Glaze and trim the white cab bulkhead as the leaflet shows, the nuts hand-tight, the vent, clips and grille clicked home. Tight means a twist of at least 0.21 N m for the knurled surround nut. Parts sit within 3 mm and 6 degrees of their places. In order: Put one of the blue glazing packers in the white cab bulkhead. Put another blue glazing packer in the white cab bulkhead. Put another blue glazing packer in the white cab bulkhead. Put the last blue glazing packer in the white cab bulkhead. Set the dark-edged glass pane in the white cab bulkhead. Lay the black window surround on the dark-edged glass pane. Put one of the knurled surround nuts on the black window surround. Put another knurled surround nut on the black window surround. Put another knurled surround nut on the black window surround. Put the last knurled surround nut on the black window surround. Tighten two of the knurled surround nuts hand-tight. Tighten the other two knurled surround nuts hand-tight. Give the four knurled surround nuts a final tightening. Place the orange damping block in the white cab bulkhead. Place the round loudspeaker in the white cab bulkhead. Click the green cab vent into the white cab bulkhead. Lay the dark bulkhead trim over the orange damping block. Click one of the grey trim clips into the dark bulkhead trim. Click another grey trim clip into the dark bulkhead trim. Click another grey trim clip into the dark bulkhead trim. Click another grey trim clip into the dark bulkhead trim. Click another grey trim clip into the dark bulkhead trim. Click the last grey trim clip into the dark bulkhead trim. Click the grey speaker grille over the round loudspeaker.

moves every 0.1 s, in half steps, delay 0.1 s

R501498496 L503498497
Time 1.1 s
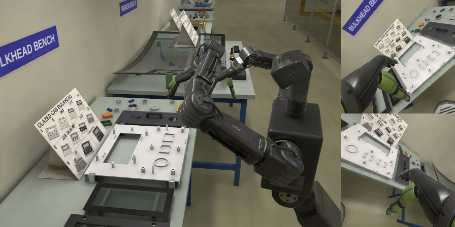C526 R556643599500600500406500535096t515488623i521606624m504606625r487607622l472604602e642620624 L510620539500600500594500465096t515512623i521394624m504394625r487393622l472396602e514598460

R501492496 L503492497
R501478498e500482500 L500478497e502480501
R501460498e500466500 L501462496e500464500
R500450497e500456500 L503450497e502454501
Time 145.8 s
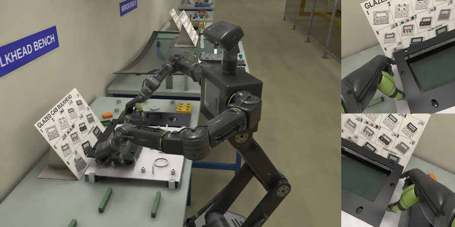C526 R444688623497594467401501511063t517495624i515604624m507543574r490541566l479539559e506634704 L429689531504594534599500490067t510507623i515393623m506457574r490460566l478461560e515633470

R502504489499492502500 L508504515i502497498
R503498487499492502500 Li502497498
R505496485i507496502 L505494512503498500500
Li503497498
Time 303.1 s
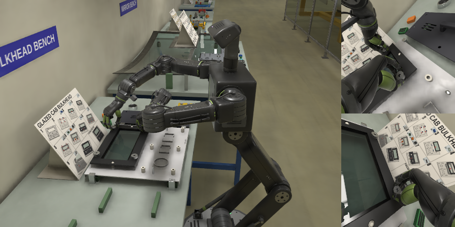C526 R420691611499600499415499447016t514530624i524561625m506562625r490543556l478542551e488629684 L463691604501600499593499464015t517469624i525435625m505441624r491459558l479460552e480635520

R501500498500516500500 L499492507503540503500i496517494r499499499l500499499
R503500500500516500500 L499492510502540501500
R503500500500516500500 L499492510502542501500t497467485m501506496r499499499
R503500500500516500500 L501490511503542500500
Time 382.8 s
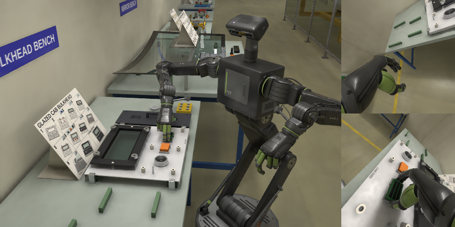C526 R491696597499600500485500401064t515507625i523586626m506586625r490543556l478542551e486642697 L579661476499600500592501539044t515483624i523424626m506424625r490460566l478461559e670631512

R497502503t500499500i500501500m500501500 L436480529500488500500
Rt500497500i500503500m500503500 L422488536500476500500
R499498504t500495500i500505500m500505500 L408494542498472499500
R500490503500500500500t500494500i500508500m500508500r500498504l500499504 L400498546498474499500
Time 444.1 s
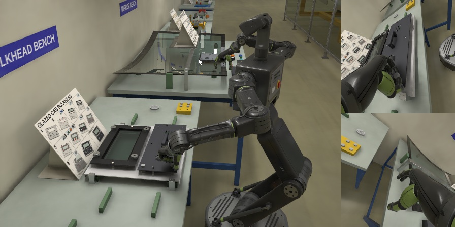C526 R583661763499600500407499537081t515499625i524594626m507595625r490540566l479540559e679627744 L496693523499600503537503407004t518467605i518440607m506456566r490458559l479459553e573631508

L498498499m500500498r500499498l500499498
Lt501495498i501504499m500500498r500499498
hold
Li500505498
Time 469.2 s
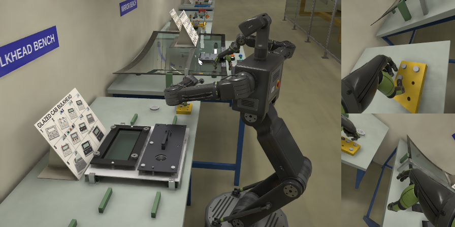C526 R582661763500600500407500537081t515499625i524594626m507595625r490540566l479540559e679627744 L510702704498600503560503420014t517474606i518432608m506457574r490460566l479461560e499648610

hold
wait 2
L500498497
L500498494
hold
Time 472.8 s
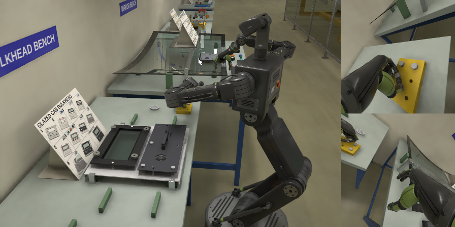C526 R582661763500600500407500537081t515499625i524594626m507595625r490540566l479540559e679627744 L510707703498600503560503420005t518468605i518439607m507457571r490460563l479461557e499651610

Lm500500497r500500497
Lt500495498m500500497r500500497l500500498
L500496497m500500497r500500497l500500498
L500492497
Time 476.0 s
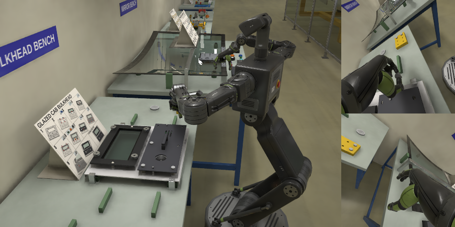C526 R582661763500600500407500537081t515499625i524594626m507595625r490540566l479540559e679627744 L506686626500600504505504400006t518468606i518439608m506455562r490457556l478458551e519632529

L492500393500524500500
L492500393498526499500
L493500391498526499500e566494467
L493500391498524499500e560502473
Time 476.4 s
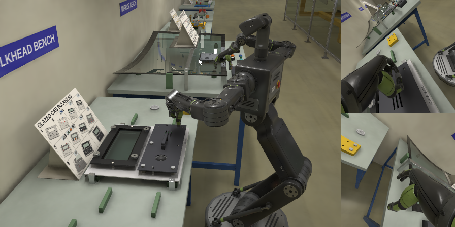C526 R583661763500600500407500537081t515499625i524594626m507595625r490540566l479540559e679627744 L505686603500600504487504401006t518468606i518439608m506455562r490457556l478458551e537628517

L492500390498524499500e555498479
L492500393498526499500e541494486
L492502398497524497500e529498491
L494500408497522497500
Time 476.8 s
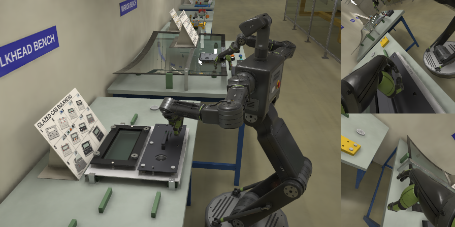C526 R583661763500600500407500537081t515499625i524594626m507595625r490540566l479540559e679627744 L503686579501600505469505405006t518468606i518439608m506455562r490457556l478458551e549627512

L497510439498514499500
L498520469497508500500
L498516487
hold
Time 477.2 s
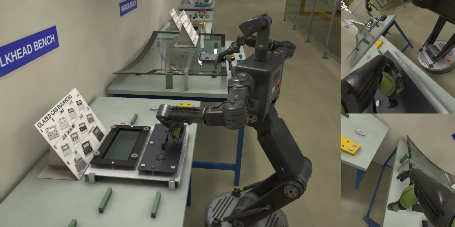C526 R583661763500600500407500537081t515499625i524594626m507595625r490540566l479540559e679627744 L503688568501600504461504408006t518468606i518439608m506455562r490457556l478458551e553627511

L500500500498500499500
hold
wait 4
L499500502
L499500504
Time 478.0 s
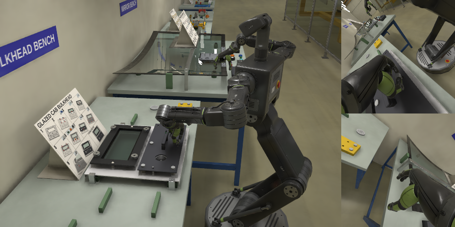C526 R583661763500600500407500537081t515499625i524594626m507595625r490540566l479540559e679627744 L503689568501600503461504408006t518468606i518439608m506455562r490457556l478458551e552627511

hold
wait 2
L500500503
hold
L502502504
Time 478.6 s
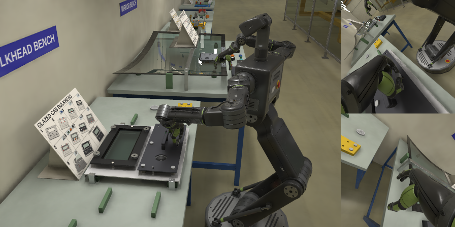C526 R583661763500600500407500537081t515499625i524594626m507595625r490540566l479540559e679627744 L503689568501600503461504408006t518468606i518439608m506455562r490457556l478458551e552627511

L500506503
L499508502
L500510500
L500510500
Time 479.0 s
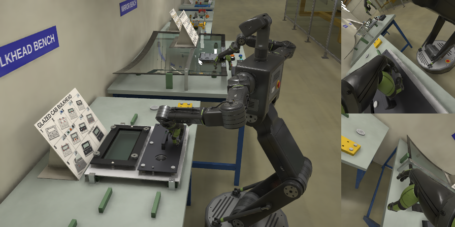C526 R583661763500600500407500537081t515499625i524594626m507595625r490540566l479540559e679627744 L503690569502600503461504408006t518468606i518439608m506455562r490457556l478458551e552627511

L500508500
L502508501
L500510503
L500512503
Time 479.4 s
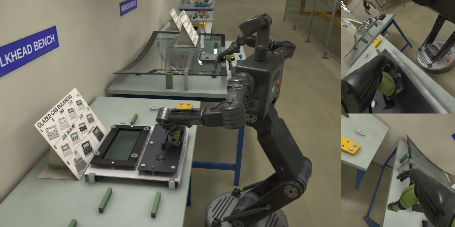C526 R583661763500600500407500537081t515499625i524594626m507595625r490540566l479540559e679627744 L503692568501600503461503408006t518468606i518439608m506455562r490457556l478458551e551627511

L500512503
hold
hold
hold
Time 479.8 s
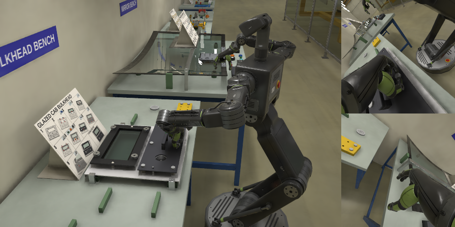C526 R583661763500600500407500537081t515499625i524594626m507595625r490540566l479540559e679627744 L503695568501600503461503408006t518468606i518440608m506455562r490457556l478458551e551627511

L499500504t500498499i501504498
Lt499500500i500501500
Lt500502500i500498500
Lt500505501i499495500
L500500503t499507501i499492500m500501503r500501502l500501501
Lt499506501i499494500m500501506r500502505l501502505
Lt499502499r500501504l500501503
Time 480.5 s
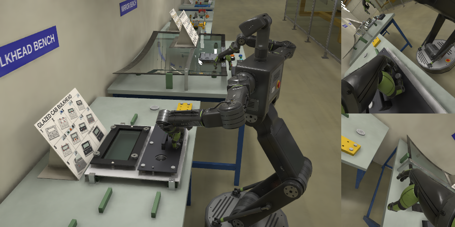C526 R583661763500600500407500537081t515499625i524594626m507595625r490540566l479540559e679627744 L503695569501600503461504408013t518473607i518435608m506455563r490457556l478458551e551627511

Lt500499499i500500499m500500506r500503504l501502503
Lm500500506r500502504l501502503
hold
L500494500m500500503l500500502
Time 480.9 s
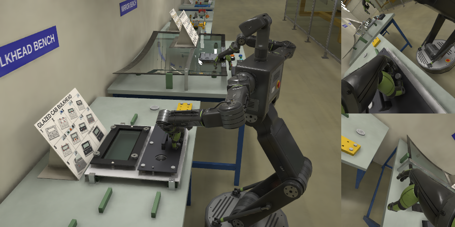C526 R583661763500600500407500537081t515499625i524594626m507595625r490540566l479540559e679627744 L503695569501600503461504408015t517474606i517432607m506456571r490460562l479461556e551627511

L500484500r500500502l500500501
L502482504l500500501
L504486511l500500501
L507490516r500499501
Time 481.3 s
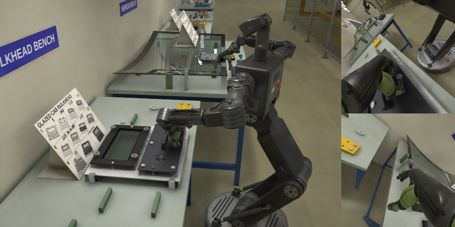C526 R583661763500600500407500537081t515499625i524594626m507595625r490540566l479540559e679627744 L503693569501600503461504408015t517474606i517432607m506456574r490460565l479462558e551627511

L507494522
L507498519
L504502511
L500508503
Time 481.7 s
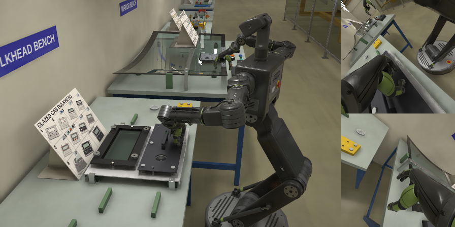C526 R583661763500600500407500537081t515499625i524594626m507595625r490540566l479540559e679627744 L505691573501600503461503408015t517474606i517432607m506456574r490460566l479461559e551627511

L500510500
L498508499
L498508499
hold
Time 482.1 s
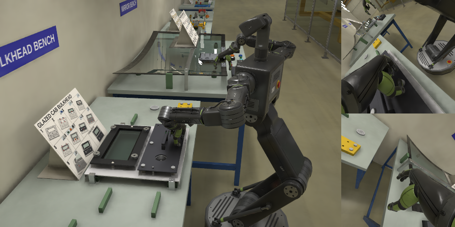C526 R583661763500600500407500537081t515499625i524594626m507595625r490540566l479540559e679627744 L505693573501600503461503408014t517473606i517432607m506456574r490460566l479461559e551627511

hold
L500496500t500501502
L500488503
L502480523
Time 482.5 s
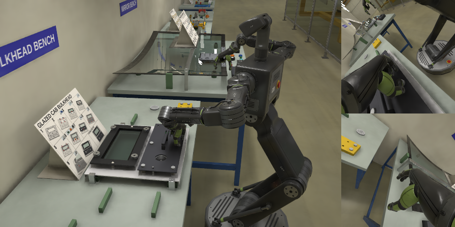C526 R583661763500600500407500537081t515499625i524594626m507595625r490540566l479540559e679627744 L505693573501600503461503408015t517474607i517432607m506456574r490460566l479461559e551627511

L505476546
L507484575500492500500t500500499
L510492596500486500500
L512496608500486500500
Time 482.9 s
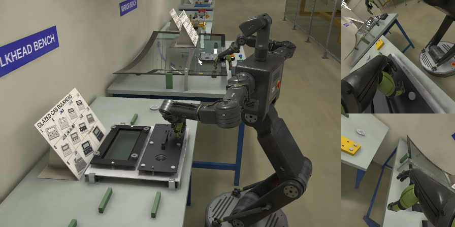C526 R583661763500600500407500537081t515499625i524594626m507595625r490540566l479540559e679627744 L506689585501600503465503407015t517474607i517432607m506456574r490460566l479461559e547627512

L513498611502488501500
L512498608503488500500
L511498604503488500500
L512500603500488500500
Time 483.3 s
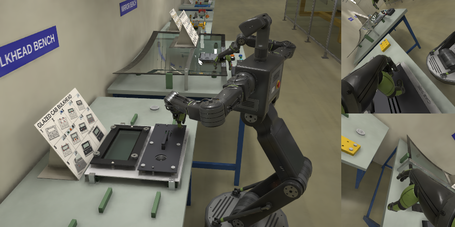C526 R583661763500600500407500537081t515499625i524594626m507595625r490540566l479540559e679627744 L509689609501600503473504404015t517474606i517432607m506456574r490460566l479461559e534629518

L514500604500488500500
L514498604502488501500e422514570
L516498604502488501500e425508575
L516496604502488501500e427506588
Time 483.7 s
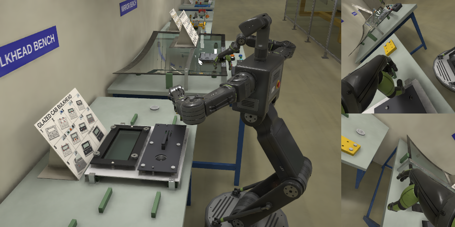C526 R582661763500600500407500537081t515499625i524594626m507595625r490540566l479540559e679627744 L512689632501600503482503402015t517474606i517432607m506456574r490460566l479461559e517633531

L518498602502488501500
L516498604502488501500
L514500607502488501500
L512500605500488500500
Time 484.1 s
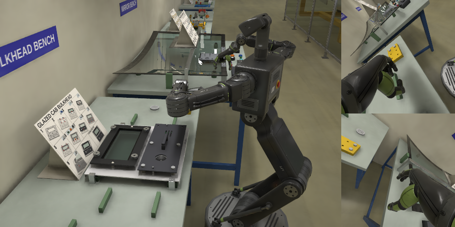C526 R582661763500600500407500537081t515499625i524594626m507595625r490540566l479540559e679627744 L515689655500600503490503401015t517474606i517432607m506456574r490460566l479461559e502635552

L512500605500488500500
L512498603502486501500e477506612
L512498603502486501500e486504609
L512498603502488501500e496508610
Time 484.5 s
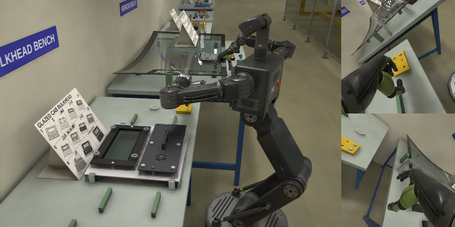C526 R582662763500600500407500537081t515499625i524594626m507595625r490540566l479540559e679627744 L518689679500600503500503400015t517474606i517432607m506456574r490460566l479461559e494637577

L513500601502488501500e504508606
L513504601502486501500e512506608
L510512598502486501500
L507536580502490501500
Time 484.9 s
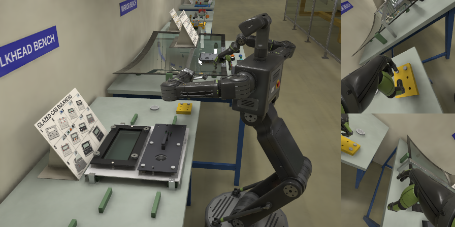C526 R582662763500600500407500537081t515499625i524594626m507595625r490540566l479540559e679627744 L521690702500600503509503400015t517474606i517432607m506456574r490460566l479461559e495638601

L506560555
L501560527
L499546504
L497522495
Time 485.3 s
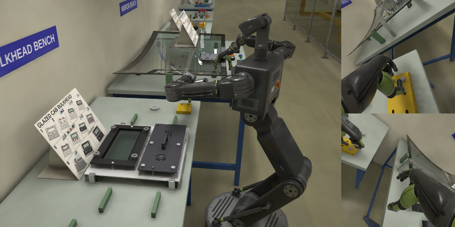C526 R582662764500600500407500537081t515499625i524594626m507595625r490540566l479540559e679627744 L522701713500600503512503401015t517474606i517432607m506456574r490460566l479461559e500645615

L500506494
hold
hold
hold
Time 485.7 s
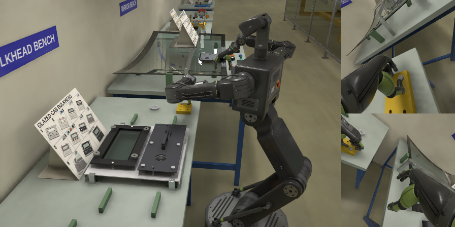C526 R582661763500600500407500537081t515499625i524594626m507595625r490540566l479540559e679627744 L522703713499600504512504401015t517474606i517432607m506456574r490460566l479461559e500647614

hold
hold
L500498497
L501498496
L500498494
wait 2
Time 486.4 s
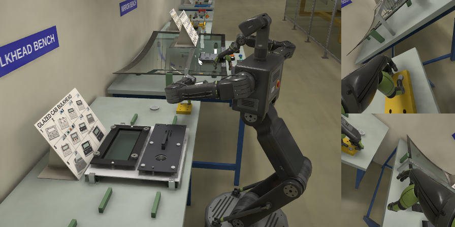C526 R582661763500600500407500537081t515499625i524594626m507595625r490540566l479540559e679627744 L522703712499600504512504401015t517474606i517432607m506456574r490460566l479461559e500647614

hold
L503498497
L502502494
L504504493
L504504493
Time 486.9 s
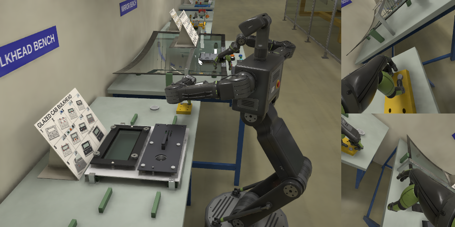C526 R582661763500600500407500537081t515499625i524594626m507595625r490540566l479540559e679627744 L522704712499600504512504401015t517474606i517432607m506456574r490460566l479461559e500647614

L501504496
L500506497
L500506497
L501504496
